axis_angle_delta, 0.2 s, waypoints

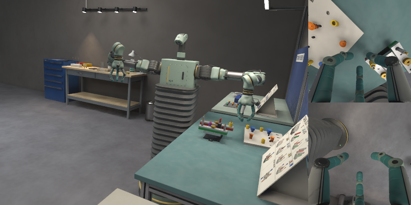R 283 -421 270, 0 0 -100, 1 -100 0, 63, tips 0 -39 147, 34 20 147, -34 20 147. L 366 520 145, 3 0 -100, 94 -33 3, 37, tips 0 27 147, 23 -13 146, -23 -13 146. Base. Camera 1818 453 513, -92 -33 -23, -36 93 7

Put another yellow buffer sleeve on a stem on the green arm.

right position: 0.0 0.1 0.0; gripper: 6.2; thumb: 0.0 -0.1 0.0; index: 0.0 0.0 0.0; middle: 0.0 0.0 0.0
left position: 0.6 7.4 -0.8; rotation: 0.00 0.07 1.00 10.6; gripper: 3.8; thumb: 0.0 0.0 0.0; index: 0.0 0.1 0.0; middle: 0.0 0.0 0.0
base: 0.0 0.0 0.0
